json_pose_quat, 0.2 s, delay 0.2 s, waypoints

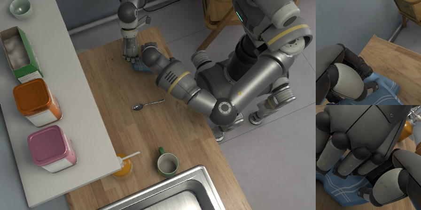R 601 -75 95, -1 -2 -100, 31 95 -2, 1, tips 14 32 104, 17 46 106, 4 45 106, -10 39 102, -23 41 92. L 532 -49 97, -1 -2 -100, 31 95 -2, 0, tips 13 -34 103, 17 -48 105, 3 -46 105, -11 -43 102, -23 -44 92. Camera 787 578 1275, -15 -34 -93, -92 40 0
{"right": {"position": [0.601, -0.075, 0.095], "rotation": [0.002, -0.158, -0.987, 0.012], "gripper": 0.001, "thumb": [0.014, 0.032, 0.104], "index": [0.017, 0.046, 0.106], "middle": [0.004, 0.045, 0.106], "ring": [-0.010, 0.039, 0.102], "little": [-0.023, 0.041, 0.092]}, "left": {"position": [0.532, -0.049, 0.097], "rotation": [0.002, -0.157, -0.987, 0.009], "gripper": 0.000, "thumb": [0.013, -0.034, 0.103], "index": [0.017, -0.048, 0.105], "middle": [0.003, -0.046, 0.105], "ring": [-0.011, -0.043, 0.102], "little": [-0.023, -0.044, 0.092]}}

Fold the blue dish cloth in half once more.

{"right": {"position": [0.619, -0.018, 0.059], "rotation": [0.010, -0.158, -0.986, 0.051], "gripper": 0.000, "thumb": [0.015, 0.046, 0.099], "index": [0.017, 0.037, 0.102], "middle": [0.003, 0.042, 0.104], "ring": [-0.010, 0.040, 0.102]}, "left": {"position": [0.550, 0.006, 0.060], "rotation": [0.001, -0.154, -0.988, 0.007], "thumb": [0.014, -0.044, 0.099], "index": [0.017, -0.040, 0.102], "middle": [0.004, -0.043, 0.104], "ring": [-0.011, -0.042, 0.102]}}
